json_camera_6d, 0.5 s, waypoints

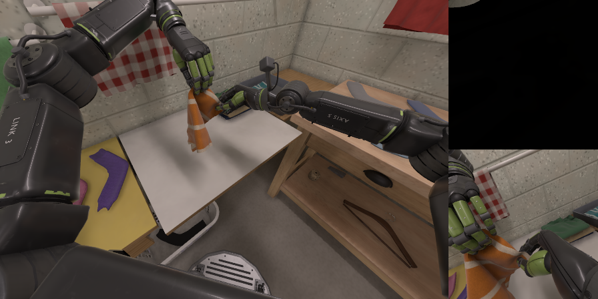R -18 -138 494, -85 40 34, -11 -77 63, 0, tips 17 44 122, 22 58 126, 5 58 125, -12 52 122, -27 54 109. L -81 -170 420, 12 75 65, -67 -43 61, 0, tips 18 -46 121, 20 -61 125, 4 -60 124, -12 -64 121, -27 -59 110. Base. Head 12 48. Camera 495, 0 -67 -74
{"right": {"position": [-0.018, -0.138, 0.494], "rotation": [-0.510, -0.496, -0.702, -0.113, -0.771, 0.627], "gripper": 0.000, "thumb": [0.017, 0.044, 0.122], "index": [0.022, 0.058, 0.126], "middle": [0.005, 0.058, 0.125], "ring": [-0.012, 0.052, 0.122], "little": [-0.027, 0.054, 0.109]}, "left": {"position": [-0.081, -0.170, 0.420], "rotation": [-0.735, 0.505, -0.452, -0.668, -0.426, 0.610], "gripper": 0.000, "thumb": [0.018, -0.046, 0.121], "index": [0.020, -0.061, 0.125], "middle": [0.004, -0.060, 0.124], "ring": [-0.012, -0.064, 0.121], "little": [-0.027, -0.059, 0.110]}, "base": [0.000, 0.000, 0.000], "head": [0.210, 0.837]}

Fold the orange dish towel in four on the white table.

{"right": {"position": [-0.007, -0.175, 0.461], "rotation": [-0.688, -0.397, -0.607, -0.036, -0.818, 0.574], "gripper": 0.000, "thumb": [0.018, 0.060, 0.115], "index": [0.020, 0.045, 0.121], "middle": [0.004, 0.052, 0.123], "ring": [-0.012, 0.052, 0.122], "little": [-0.027, 0.055, 0.109]}, "left": {"position": [-0.089, -0.179, 0.406], "rotation": [-0.656, 0.560, -0.505, -0.744, -0.368, 0.558], "gripper": 0.000, "thumb": [0.018, -0.057, 0.116], "index": [0.020, -0.050, 0.121], "middle": [0.004, -0.056, 0.122], "ring": [-0.012, -0.064, 0.121], "little": [-0.027, -0.059, 0.110]}, "base": [0.000, 0.000, 0.000], "head": [0.210, 0.836]}
